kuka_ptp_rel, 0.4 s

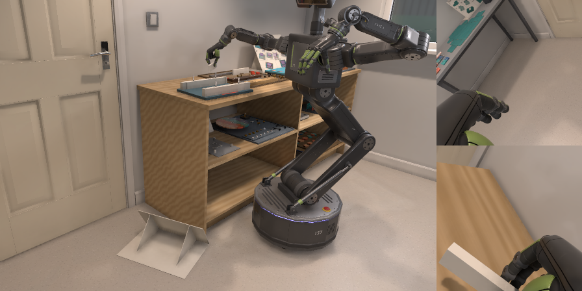R joints 114 97 -100 114 66 -77 45, 401 -506 945, 0 -1 -100, 89 -46 0, 5, tips 15 37 124, 22 58 125, 5 57 125, -9 40 60, -20 38 54. L joints 67 121 -39 126 109 -72 14, 281 431 1058, 0 1 -100, -100 0 0, 96, tips 15 12 123, 21 -106 124, 4 -106 125, -13 -107 122, -28 -104 102. Torso joints 325. Base. Camera 1008 1546 1254, -29 -88 -37, -96 29 3

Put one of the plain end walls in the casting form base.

R: PTP_REL {A1 -3.04, A2 -11.60, A3 0.84, A4 -0.72, A5 3.76, A6 4.26, A7 -0.11}
R: GRIP(0.0)
